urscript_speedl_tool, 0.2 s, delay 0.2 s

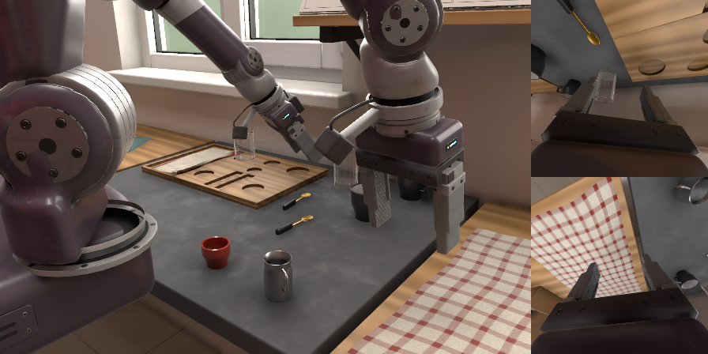R 152 228 458, 16 98 13, -64 0 77, 75. L 74 281 926, 54 82 19, -33 0 94, 78. Base. Camera 1161, -1 34 94, 100 4 0

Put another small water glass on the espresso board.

speedl(in_tool([0.000, -0.002, 0.001, 0.00, 0.00, 0.00]), a=5) # right
rq_move(52) # right
speedl(in_tool([-0.086, -0.036, 0.119, 0.03, 0.02, 0.00]), a=5) # left
rq_move(48) # left
set_base([0.000, 0.000, 0.00])
